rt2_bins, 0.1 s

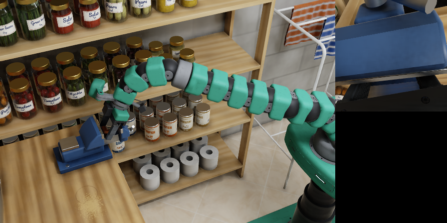R 817 -330 88, 45 -7 -89, 0 100 -8, 58. Camera 1041 730 1101, -30 -69 -66, -92 40 0

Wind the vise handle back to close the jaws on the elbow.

0 127 129 133 128 128 128 120
